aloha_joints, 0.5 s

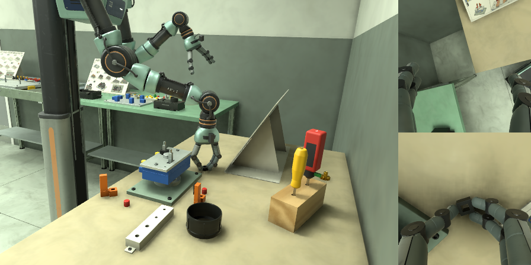R joints 17 -2 57 -2 -74 -21, 488 -220 16, 0 0 -100, 92 38 0, 16, tips 0 -17 145, 12 18 146, -12 14 145. L joints 0 10 134 10 -105 53, 462 260 340, 47 0 -88, -62 -71 -33, 126, tips 0 75 145, 12 -74 147, -12 -74 147. Torso joints 938. Base. Camera 453 -1171 418, 1 96 -28, 100 1 5
[0.008, 0.181, 2.334, 0.167, -1.841, 0.920, 1.00, 0.000, 0.075, 0.145, 0.012, -0.074, 0.147, -0.012, -0.074, 0.147, 0.296, -0.034, 0.989, -0.035, -1.284, -0.371, 0.13, 0.000, -0.017, 0.145, 0.012, 0.018, 0.146, -0.012, 0.014, 0.145, 0.938, 0.000, 0.000, 0.000]

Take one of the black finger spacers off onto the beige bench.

[0.009, 0.180, 2.334, 0.166, -1.842, 0.919, 1.00, 0.000, 0.075, 0.145, 0.012, -0.074, 0.147, -0.012, -0.074, 0.147, 0.297, -0.034, 0.985, -0.035, -1.283, -0.370, 0.27, 0.000, -0.028, 0.146, 0.012, 0.027, 0.147, -0.012, 0.023, 0.147, 0.937, 0.000, 0.000, 0.000]
